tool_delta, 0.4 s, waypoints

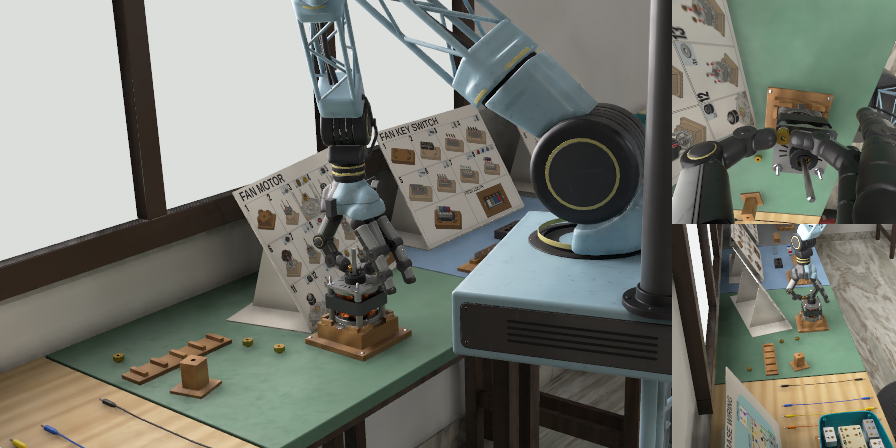R -1 606 1726, -1 100 0, 80 0 -60, 14, tips 0 -21 157, 30 102 173, 0 16 160, -30 100 174. Base. Camera 1524, -2 29 96, 100 6 0

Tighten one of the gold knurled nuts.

R500500500500500499505t500497500i500501500m500502501r500500499 B500500500
